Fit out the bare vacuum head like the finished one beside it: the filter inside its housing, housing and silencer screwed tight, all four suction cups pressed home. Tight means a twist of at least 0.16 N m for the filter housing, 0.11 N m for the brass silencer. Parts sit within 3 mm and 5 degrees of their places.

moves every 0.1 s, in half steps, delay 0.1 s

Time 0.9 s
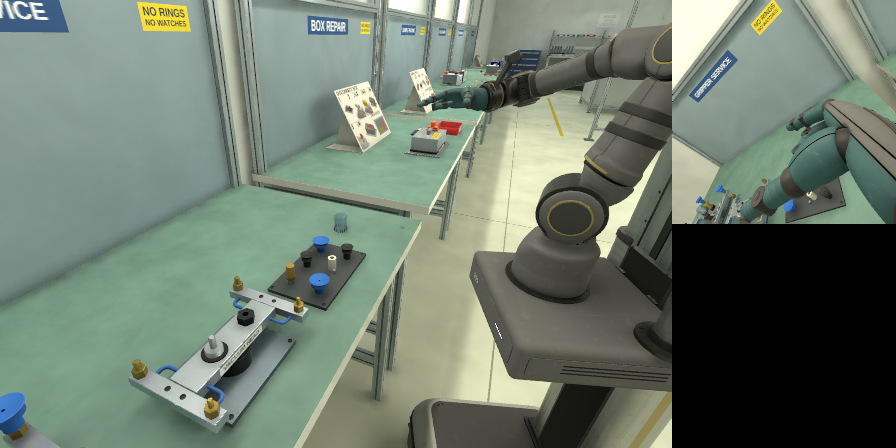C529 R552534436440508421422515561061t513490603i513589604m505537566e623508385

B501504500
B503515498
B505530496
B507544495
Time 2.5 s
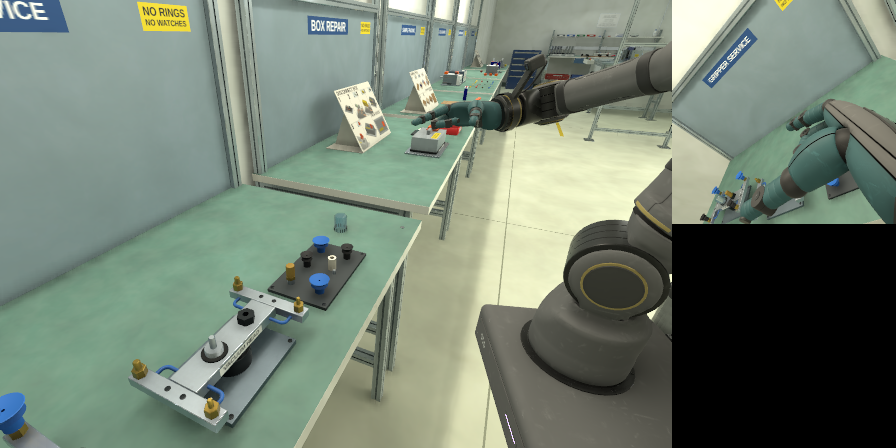C529 R542534392437508423424515564061t513489603i513589604m505537563e611508338

hold
hold
R482508510498504494500t500505501i500496501
R466518517498510490500t500510501i500490501
R441532530496518482500t500512501i500488501
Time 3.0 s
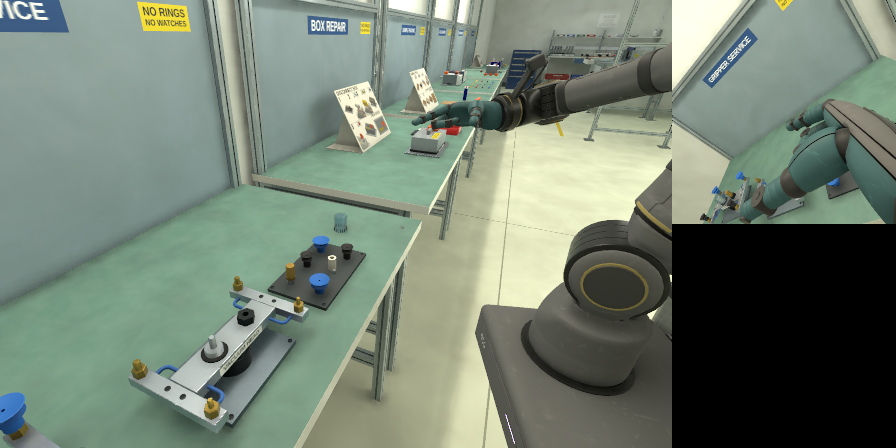C529 R541534392437508423425515564060t513490603i513588604m505537563e611508338

R425542539496526476500t500513500i500487500
R413552545494532472500t500512500i500487500
R410558548496536471500t500512500i500487500
R409562546496538471500t500503500i500498500
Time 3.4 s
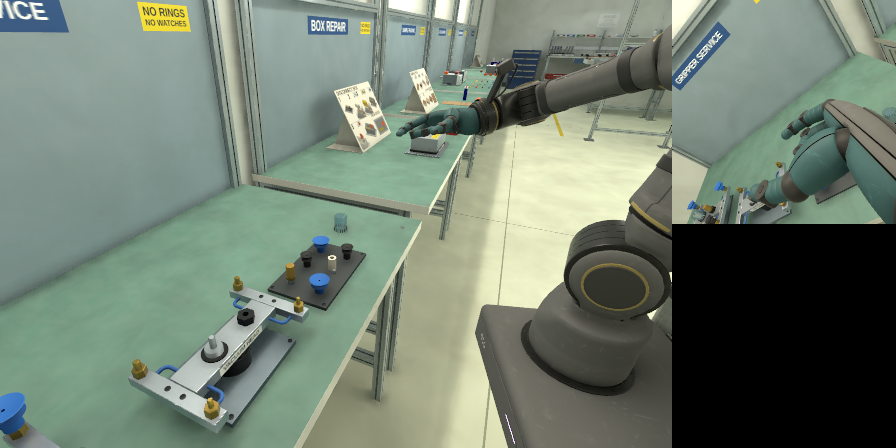C529 R531540398429514431435525572037t513505604i513572605m505537563e607507341

R411564545498538470500t500513499i500489499m500500498
R414566542499540472500t499500500i500498500m500500499
R419566540501542473500t500503500i500495500
R426566535502544475500t500503500i500497500
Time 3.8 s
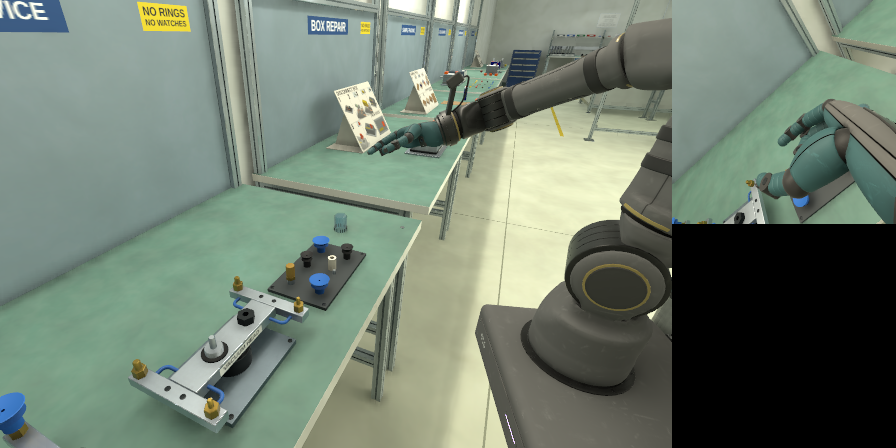C529 R516551405420525446456536582021t513516604i513562605m505537562e601505344

R430566530503544477500t502521495i502480495m500500499
R435566526504544479500t500501500i499500500m500500501
R440568522506544478500t500498501
R448566516506544480500
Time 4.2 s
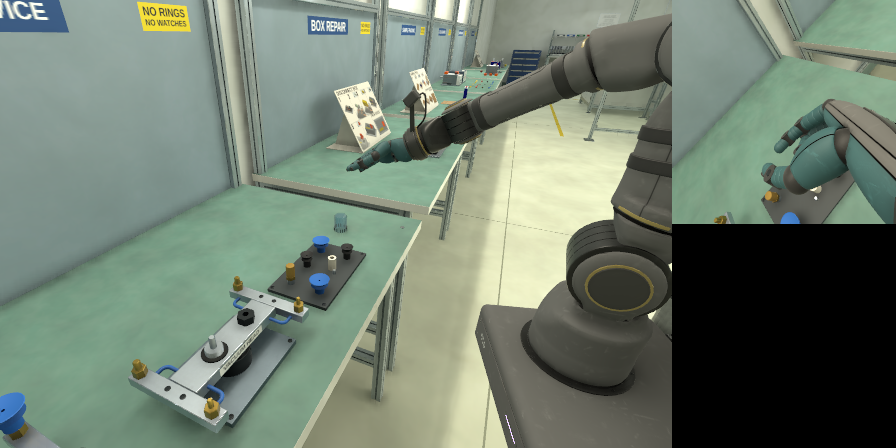C529 R504562411414537466481539590005t513526603i514551603m505537561e594505346

R455564511509546481500
R463564505510546483500t500499500
R469566498512546482500
R474566491513544484500
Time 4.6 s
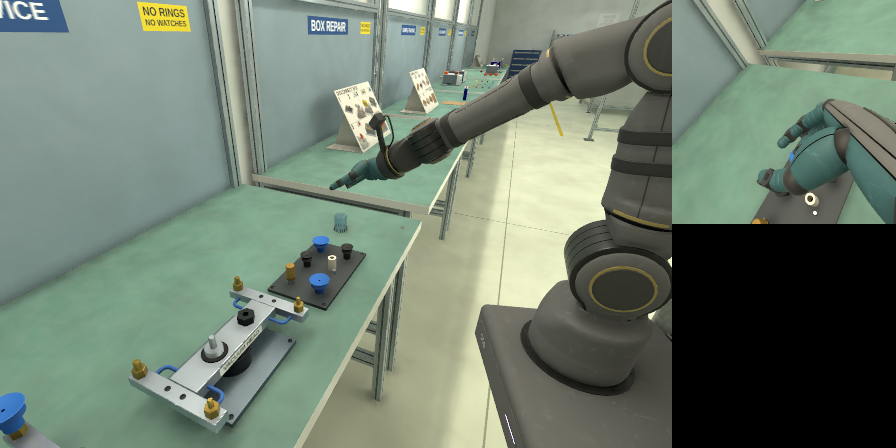C529 R496573415413547489508536593019t513518605i512561605m505537563e587505349

R483566486514542483500
R490566478517542484500
R500566470519542483500
R509566461521540482500
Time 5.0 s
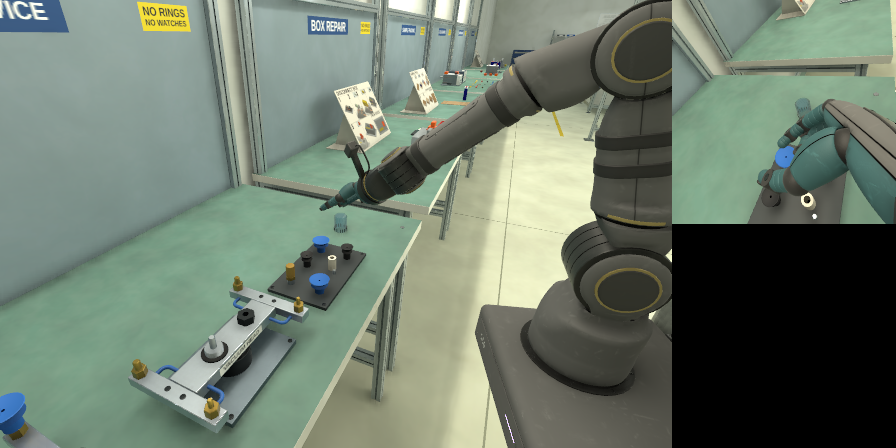C529 R493584414418555514534527590019t513518605i512561605m505537563e578506350

R517564453521538482500
R523560448523536483500
R527552447521532484500
R527542451520526487500
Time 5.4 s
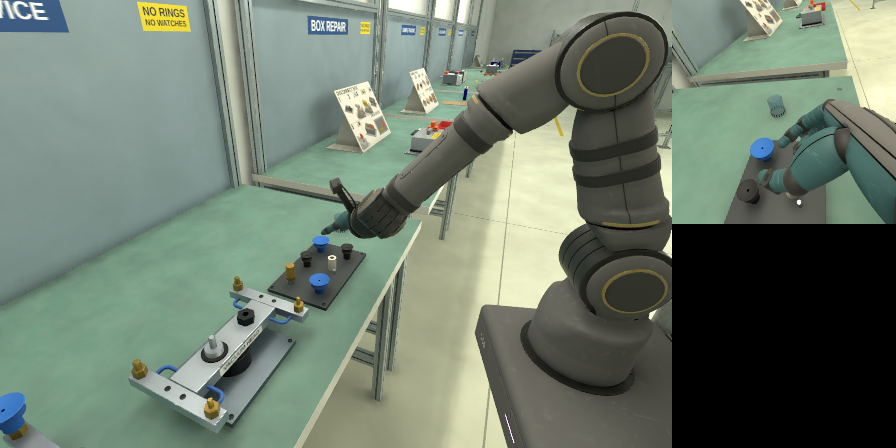C529 R496595407429560538555513583019t513518605i512561605m505537563e567510349

R522530460515520489500
R516518476510512493500
R506508489
hold
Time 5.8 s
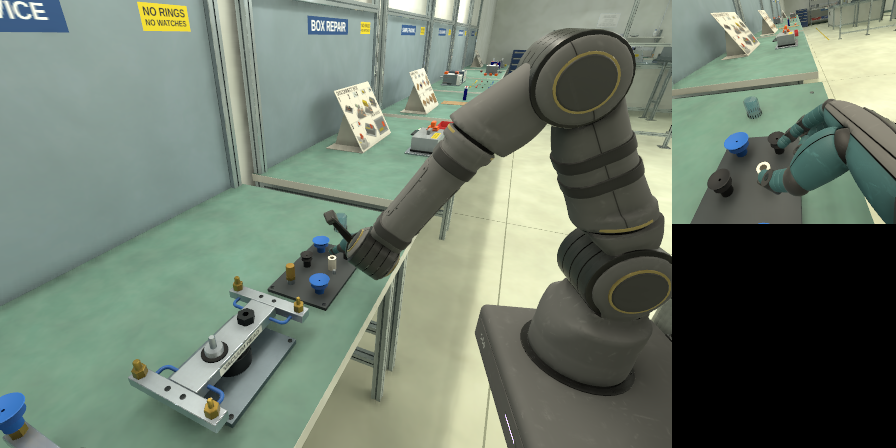C529 R500601401439560552565501576019t513518605i512561605m505537563e560513347

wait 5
R499500503
hold
hold
R498518512
R498536520
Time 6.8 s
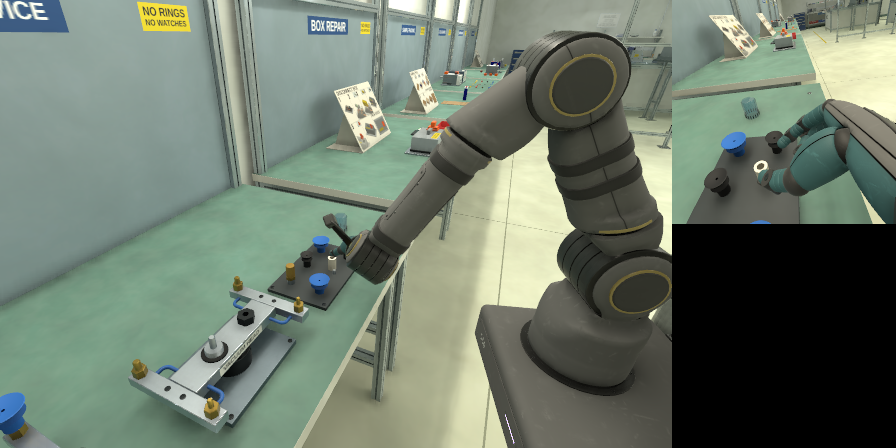C529 R500601400440560553566500575019t513518605i512561605m505537563e559513346

R496554530499500498500
R493558534
R488552533
R485542531
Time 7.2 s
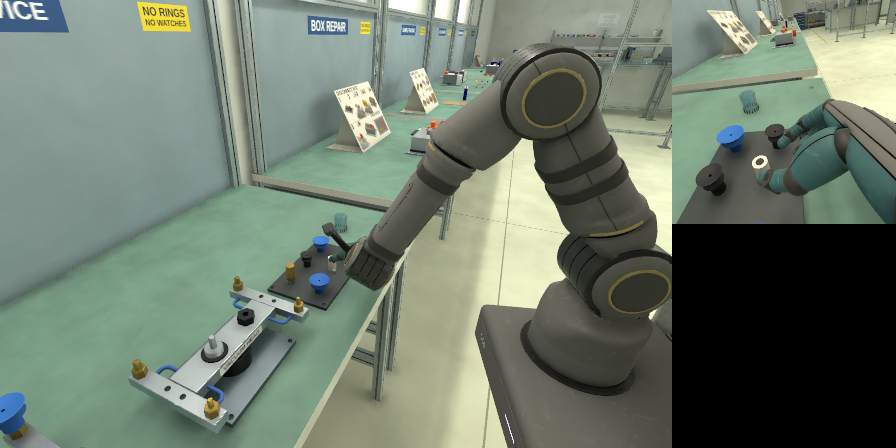C529 R500608404440560553566500575019t513518605i512561605m505537563e553517348

R479532527
R477526523
R483516516
R491508510
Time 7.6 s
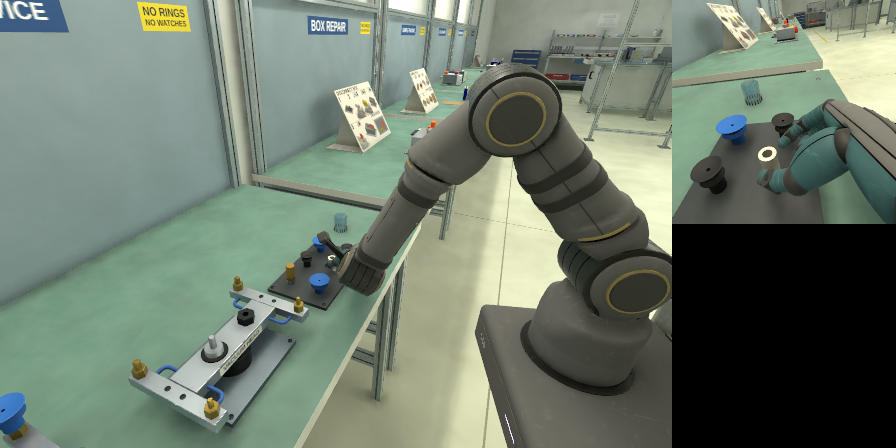C529 R497614409440560553566500575019t513518605i512561605m505537563e547522350

hold
hold
hold
R500500500t500503500i500498500
Rt500506500i500495500
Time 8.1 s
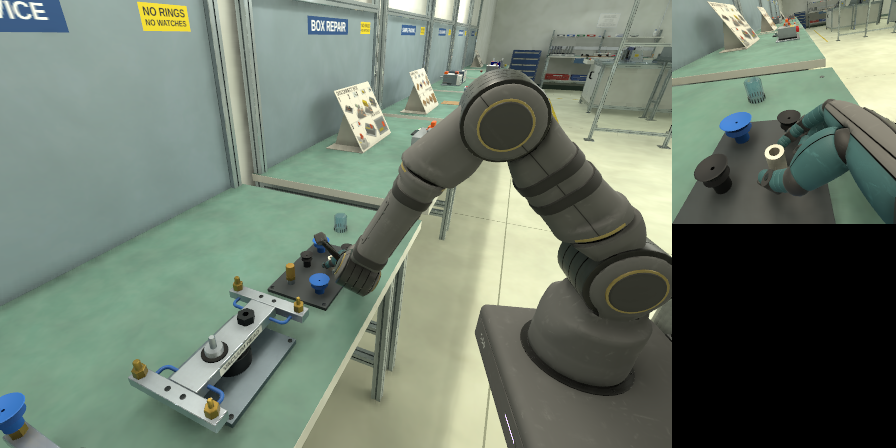C529 R496616410440560553566500575019t513518605i512561605m505537563e546523350

hold
Rt500505500i500495500
Rt500504500i500495500
Rt500504500i501495500
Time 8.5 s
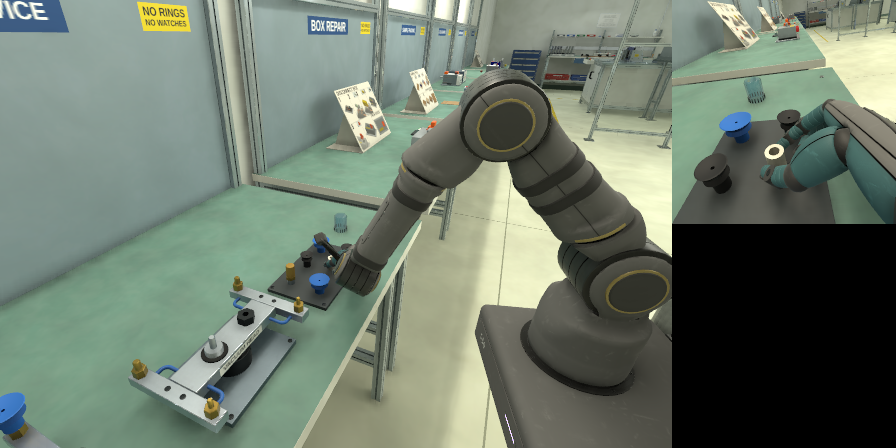C529 R496616410440560553566500575011t513523605i512556605m505537563e546523350

Rt500505500i501495500
Rt500501500i500499500
Rt500505498i500495498m500500499
Rt500508497i501491497m500500497
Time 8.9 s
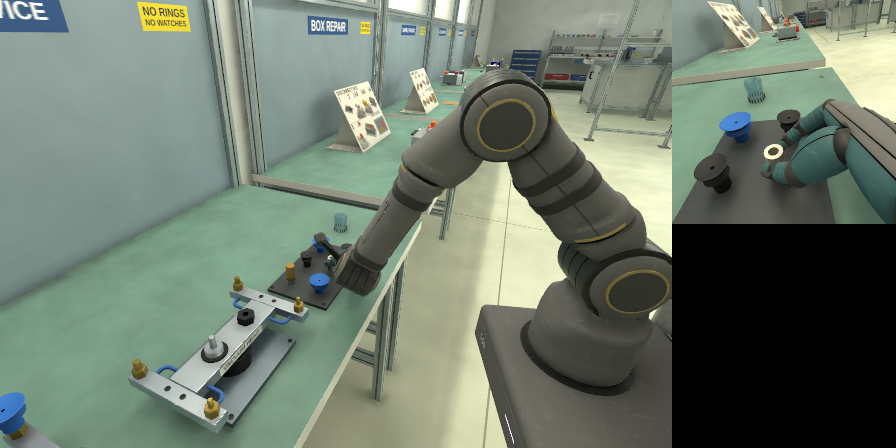C529 R496616410440560553566500575007t513526605i513553606m505537563e546523350

Rt501511496i502489496
Rm500500497
Rm500500497
hold
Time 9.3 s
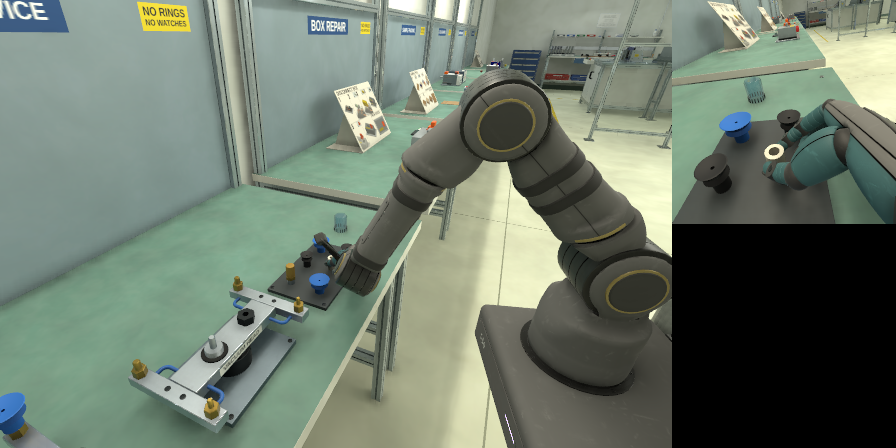C529 R496616410440560553566500575005t513527604i513552605m505537560e546523350

Rm500500497
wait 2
R500480500m500500498
R497460499502498499500
R483444486502494499500
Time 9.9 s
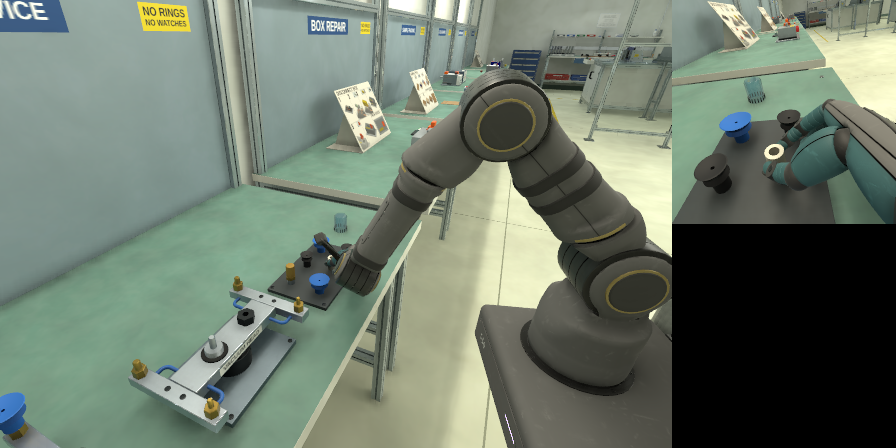C529 R496615410440560553566500575005t513527604i513552605m506537556e546523350

R467442469500488500500m500500498
R444444446500478500500
R427446427500472500500
R419450413500466500500
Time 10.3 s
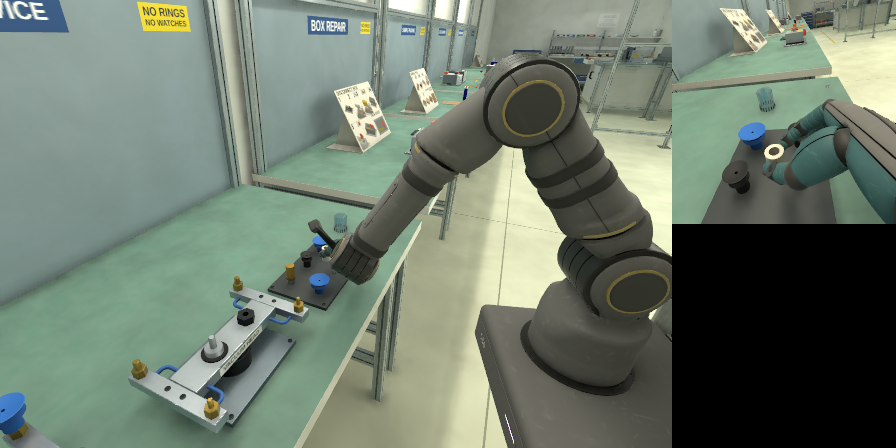C529 R491606406437560549562500579005t513527604i513552605m506537554e552518349

R417452403500464500500
R419458398500464500500
R423460392500464500500
R427466388501464502500
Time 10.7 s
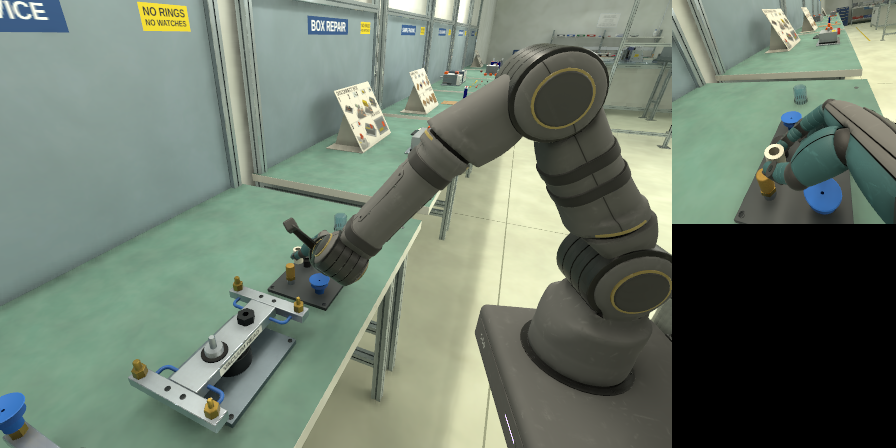C529 R478598390429560536545499589005t513527604i513552605m506537553e554516345

R432468383498464501500
R437474381498464501500
R443476379498464501500
R448482374500462500500
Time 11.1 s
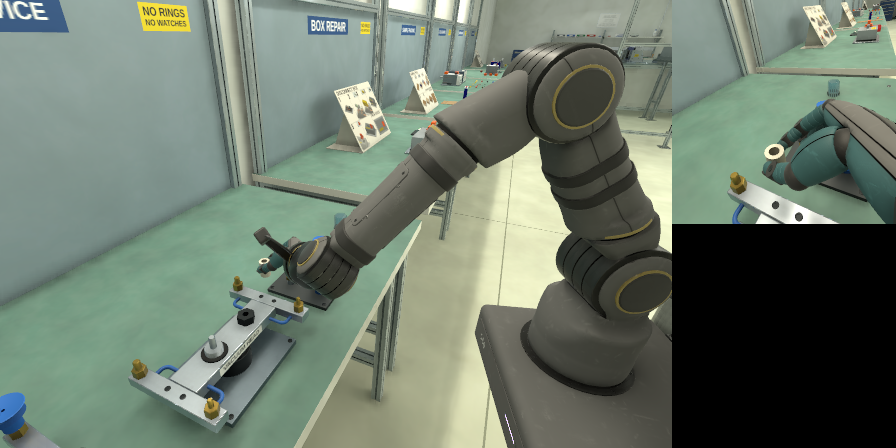C529 R466593371423560522527500596005t513527604i513552605m506537553e555516341

R454486374501464502500
R459490376500466500500
R467494384498468501500
R476506410498476501500
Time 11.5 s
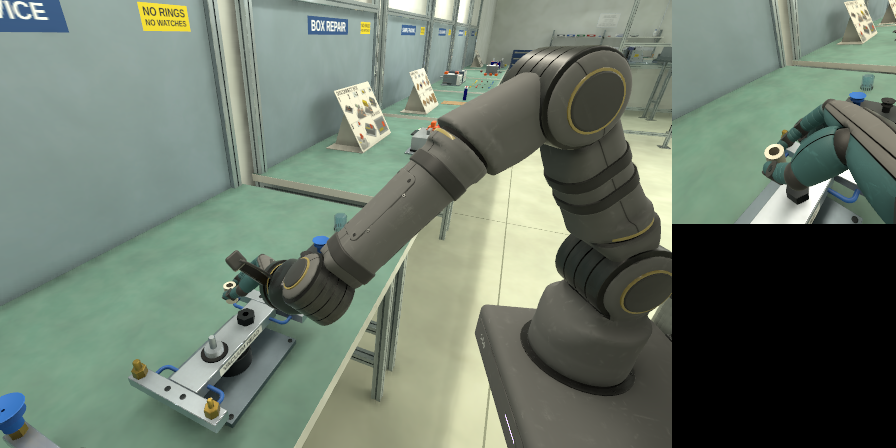C529 R458590350420560506507500600005t513527604i513552605m506537553e554517338

R487518440498482501500
R494518470
R497512488t502510497i501491497m500501499
hold
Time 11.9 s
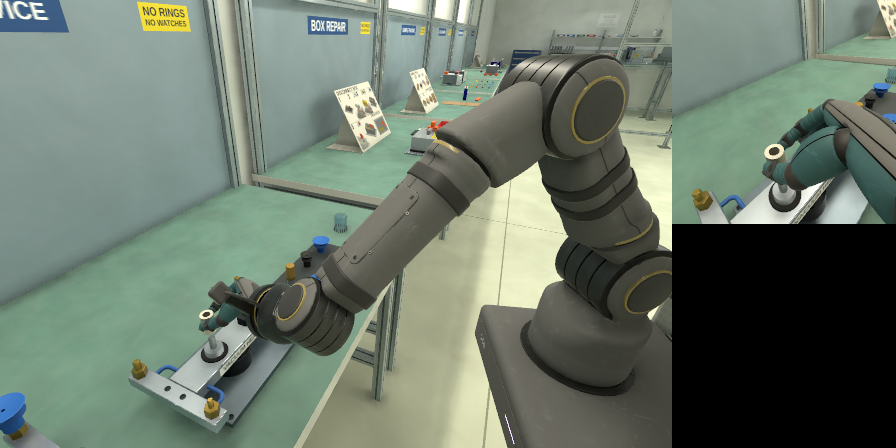C529 R455592337420560496495500600005t513527604i513552605m506537553e552518335

hold
hold
hold
hold
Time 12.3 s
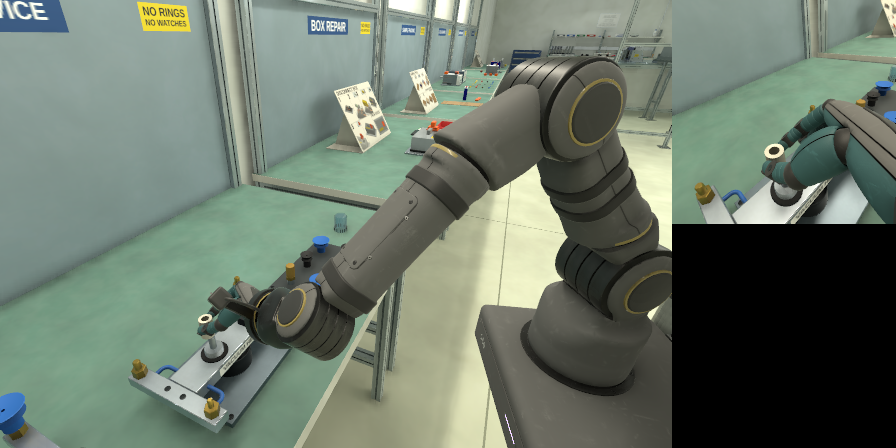C529 R454593337420560495495500600006t514527604i513552605m506538552e552518335

hold
R502498504
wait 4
R498502501504500498500
R501506502507500497500
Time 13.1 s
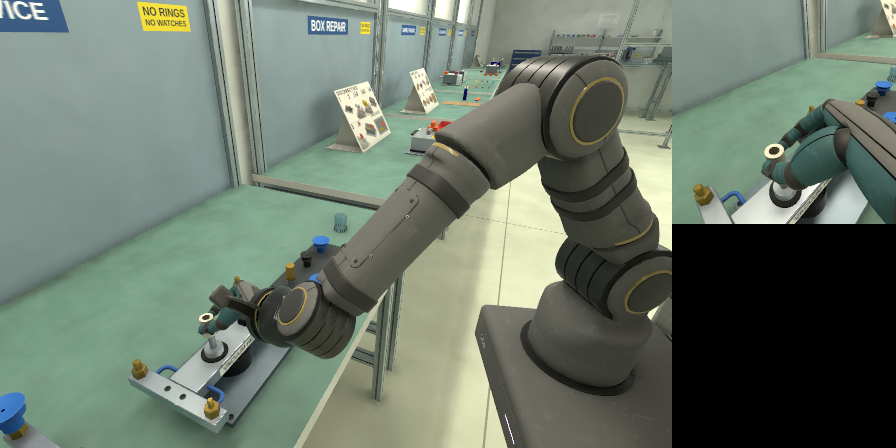C529 R455593337420560496495500600006t514527604i513552605m506538552e552518335

R501510502509500496500
R501512502
R501512502
R501512502
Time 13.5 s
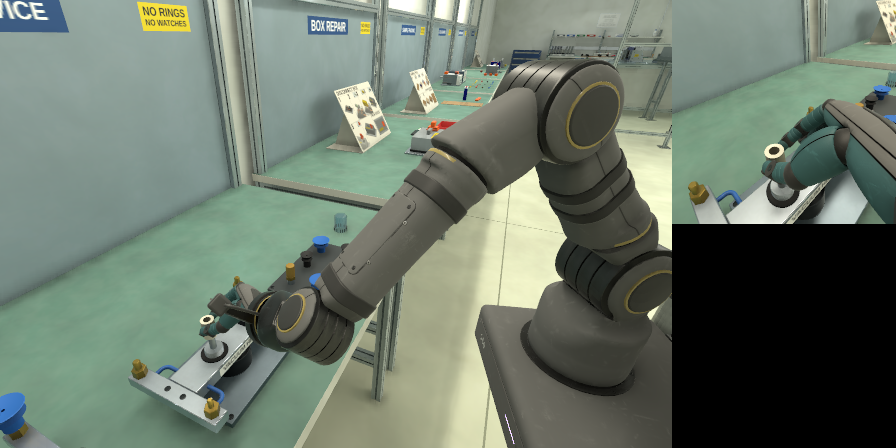C529 R455594337421561498495496600006t514527604i513552605m506538552e551519334

R501512502
R500512500
R498512501
R498512501
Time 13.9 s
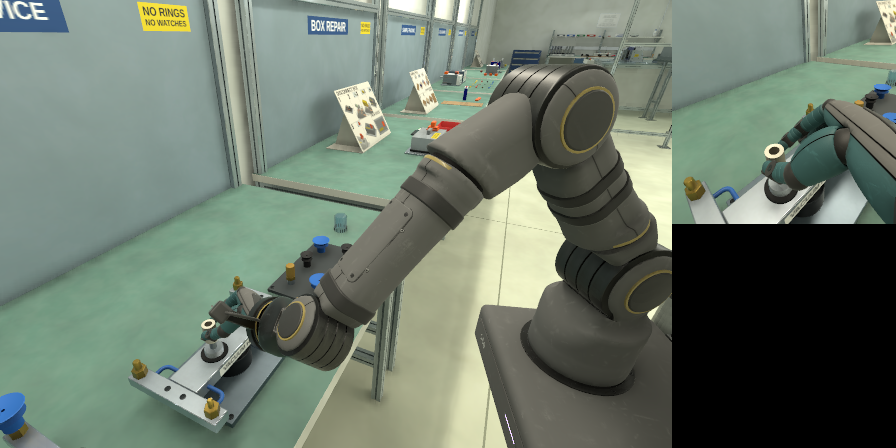C529 R455596337421561498495496600006t514527604i513552605m506538552e550520334

R499512503
R501512502
R501512502
R501512502
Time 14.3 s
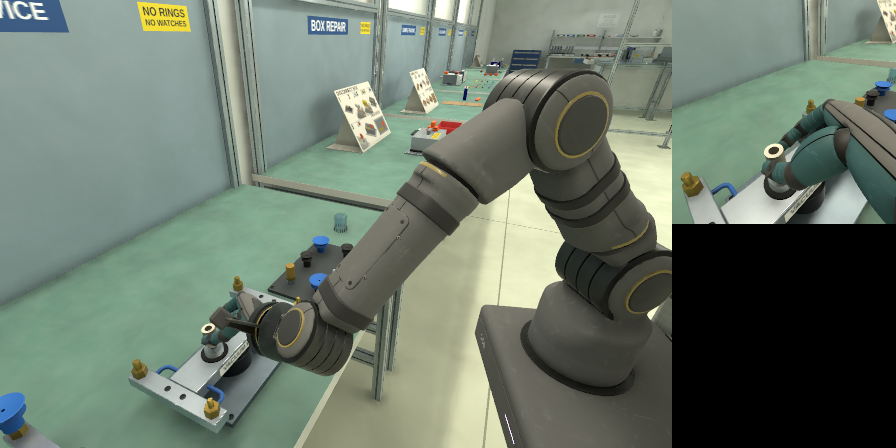C529 R455598337421561498495496600006t514527604i513552605m506538552e549521334

R501510502
hold
hold
Rt499510497
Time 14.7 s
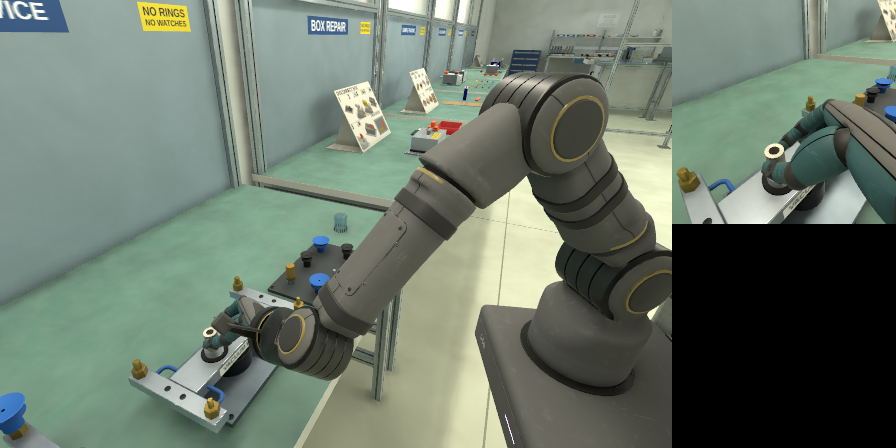C529 R455600337421561498495496600006t514527604i513552605m506538552e548522334

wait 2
Rt500505499i501495499
Rt500501500i500499500
Rt500499500i500501500
R498500501t500498500i500501500
Rt500498500i500502500
Rt500497500i500503500
hold
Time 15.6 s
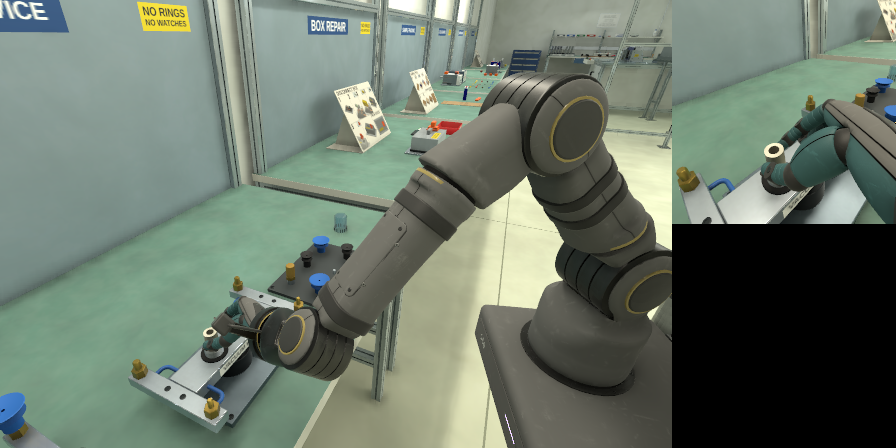C529 R455600337421561498495496600010t514524604i513554605m506538552e548522333

Rt500497500i500503500m500499504
Rt499498500m500499505
Rt499498500
Ri500501500m500500505
Rm500500505
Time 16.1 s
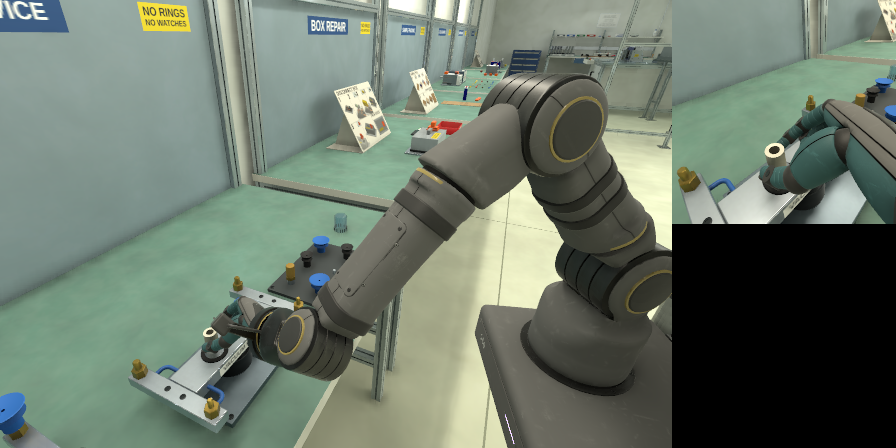C529 R455600337421561498495496600014t513521604i513558605m506537556e548522333

Rm500500502
Rm500500502
Rm500500502
hold
R503498501t500497500i500503500
R516490502t500491500i500508500
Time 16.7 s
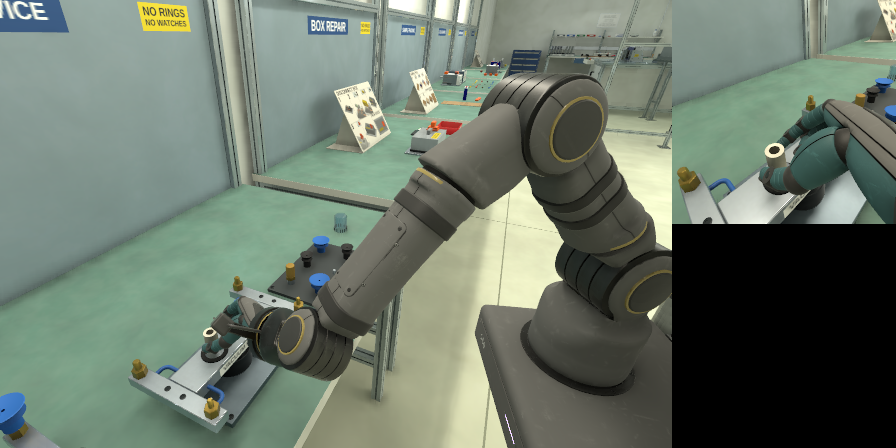C529 R455600337421561498495496600015t513520604i513558605m506537562e548522333

R530478504t500489500i500511500
R534466522499502494500
R522460545499504487500
R502460580498506479500
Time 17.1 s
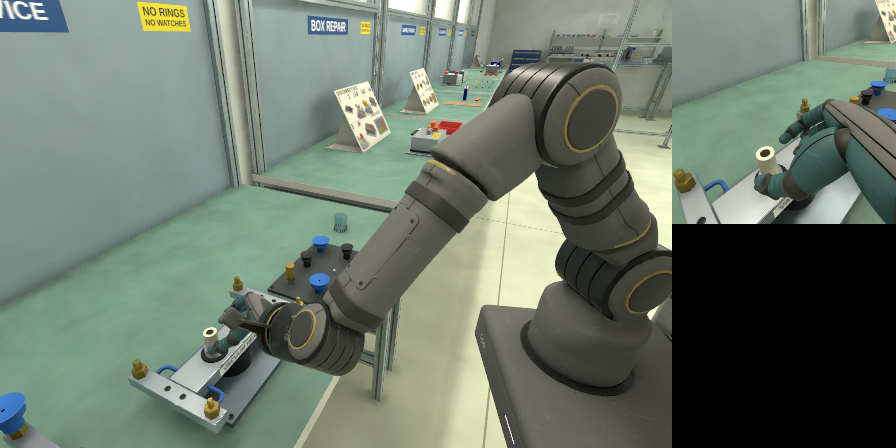C529 R458597338421562498495496600029t513511604i513568605m506537562e552519334

R483464607497508473500
R475470629495508469500
R475478639496508467500
R483484642496508467500
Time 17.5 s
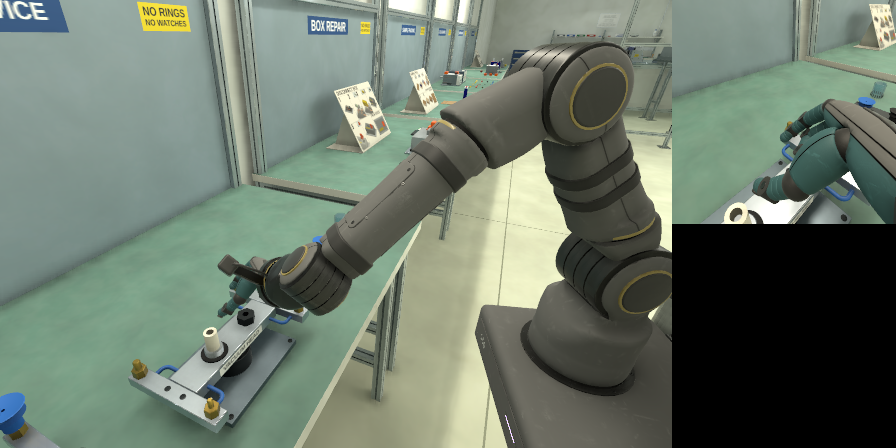C529 R458592352430572500498498600032t513509604i513570605m506537562e555516340

R493490645497508469500
R502494645497508469500
R511498646496508471500
R519500644496508471500
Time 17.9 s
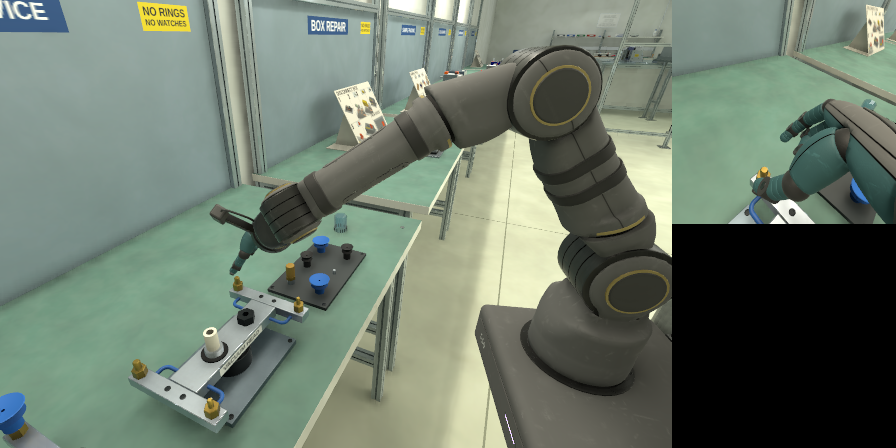C529 R456590376444583502503500600032t513509604i513570605m506537562e554517348

R527502643496508471500
R535504640498506470500
R540504637499506472500
R548506636497506473500
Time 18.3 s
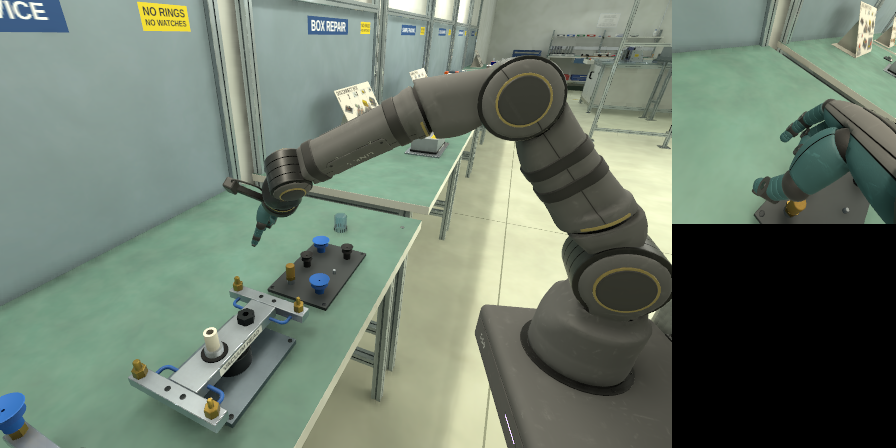C529 R461591399459591502508502600032t513509604i513570605m506537562e552520357

R554506634498508475500
R561510630498508475500
R566512626499506477500
R571516624499506477500
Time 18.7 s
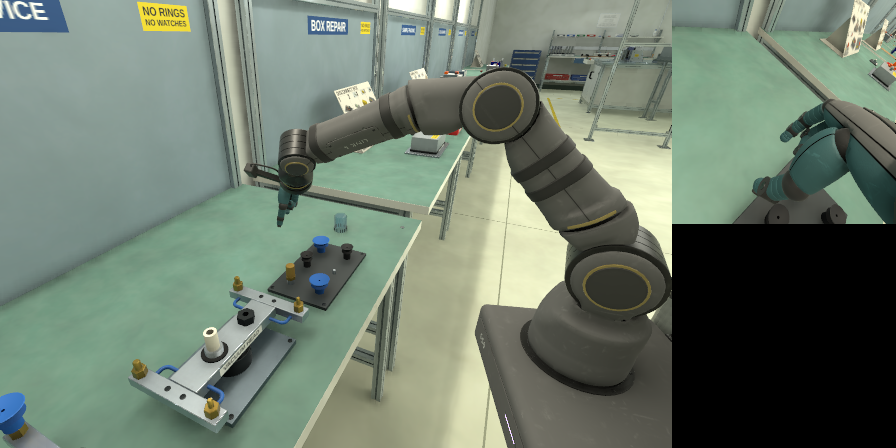C529 R469592421473596502512502599032t513509604i513570605m506537562e551524367

R574518620499506477500
R577524617499506477500
R580528614497506477500
R581532606498506479500
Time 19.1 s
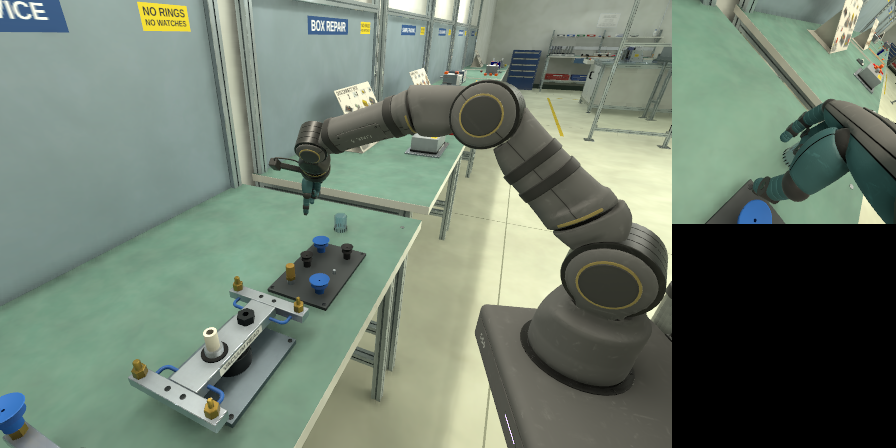C529 R482595441487599501515501599032t513509604i513570605m506537562e552528375

R579534597498506481500
R562538573500504485500
R540540548e495526519
R519532524500502496500
